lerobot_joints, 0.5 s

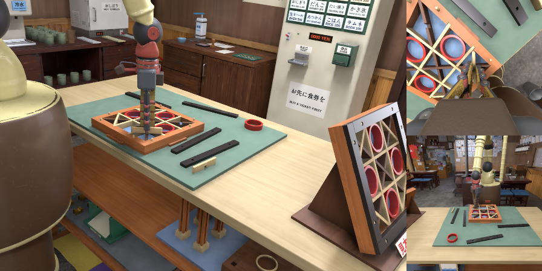R joints 21 -1 52 106 -3 22 27, 402 -148 81, 0 -2 -100, -71 -71 2, 7. Torso joints 282. Base. Camera -249 -889 507, 71 56 -42, 65 -76 8
{"j1.pos": 21.1, "j2.pos": -0.6, "j3.pos": 51.8, "j4.pos": 106.1, "j5.pos": -2.7, "j6.pos": 22.4, "j7.pos": 26.5, "grip.pos": 6, "t1.pos": 282.0, "forward.pos": 0.0, "left.pos": 0.0, "turn_left.pos": 0.0}

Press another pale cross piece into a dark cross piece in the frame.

{"j1.pos": 21.0, "j2.pos": 0.2, "j3.pos": 52.3, "j4.pos": 105.6, "j5.pos": -2.9, "j6.pos": 21.5, "j7.pos": 26.8, "grip.pos": 0, "t1.pos": 282.0, "forward.pos": 0.0, "left.pos": 0.0, "turn_left.pos": 0.0}
